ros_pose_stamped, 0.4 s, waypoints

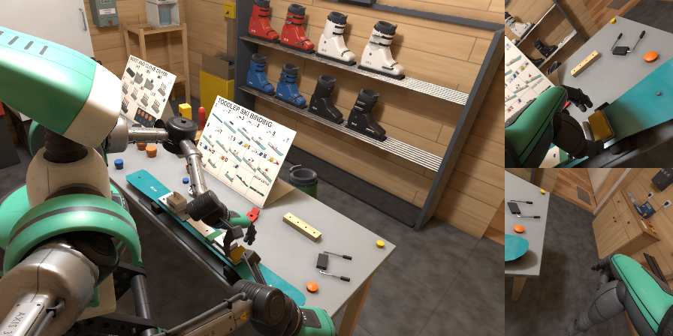R 381 -397 196, 1 0 -100, 99 -14 1, 71, tips 15 -12 123, 15 104 124, 7 44 74, -10 40 66, -21 39 60. L 399 -27 90, 0 0 -100, -93 -36 0, 60, tips 15 -9 124, 24 -84 125, 6 -84 126, -10 -40 66, -21 -39 60. Base. Camera 127 -669 817, 35 76 -55, 92 -39 5
right_pose: {position: {x: 0.3812, y: -0.3969, z: 0.1957}, orientation: {x: 0.753, y: 0.657, z: 0.007, w: 0.002}}
right_gripper: {position: 0.0712}
right_thumb: {thumb_x: 0.0150, thumb_y: -0.0121, thumb_z: 0.1230}
right_index: {index_x: 0.0152, index_y: 0.1043, index_z: 0.1242}
right_middle: {middle_x: 0.0065, middle_y: 0.0439, middle_z: 0.0743}
right_ring: {ring_x: -0.0100, ring_y: 0.0402, ring_z: 0.0662}
right_little: {little_x: -0.0210, little_y: 0.0389, little_z: 0.0598}
left_pose: {position: {x: 0.3994, y: -0.0274, z: 0.0902}, orientation: {x: 0.824, y: -0.567, z: 0.000, w: 0.001}}
left_gripper: {position: 0.0605}
left_thumb: {thumb_x: 0.0146, thumb_y: -0.0087, thumb_z: 0.1245}
left_index: {index_x: 0.0237, index_y: -0.0841, index_z: 0.1252}
left_middle: {middle_x: 0.0064, middle_y: -0.0843, middle_z: 0.1255}
left_ring: {ring_x: -0.0097, ring_y: -0.0400, ring_z: 0.0661}
left_little: {little_x: -0.0211, little_y: -0.0387, little_z: 0.0599}
base: {forward: 0.0000, left: 0.0000, turn_left: 0.000}

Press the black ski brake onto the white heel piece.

right_pose: {position: {x: 0.4081, y: -0.3655, z: 0.1909}, orientation: {x: 0.718, y: 0.696, z: 0.007, w: 0.002}}
right_gripper: {position: 0.0647}
right_thumb: {thumb_x: 0.0149, thumb_y: -0.0092, thumb_z: 0.1240}
right_index: {index_x: 0.0152, index_y: 0.1018, index_z: 0.1252}
right_middle: {middle_x: 0.0065, middle_y: 0.0434, middle_z: 0.0738}
right_ring: {ring_x: -0.0101, ring_y: 0.0403, ring_z: 0.0658}
right_little: {little_x: -0.0210, little_y: 0.0389, little_z: 0.0588}
left_pose: {position: {x: 0.4036, y: 0.0035, z: 0.1216}, orientation: {x: 0.813, y: -0.582, z: 0.001, w: 0.000}}
left_gripper: {position: 0.0606}
left_thumb: {thumb_x: 0.0146, thumb_y: -0.0088, thumb_z: 0.1245}
left_index: {index_x: 0.0236, index_y: -0.0847, index_z: 0.1251}
left_middle: {middle_x: 0.0063, middle_y: -0.0844, middle_z: 0.1255}
left_ring: {ring_x: -0.0098, ring_y: -0.0401, ring_z: 0.0661}
left_little: {little_x: -0.0208, little_y: -0.0387, little_z: 0.0600}
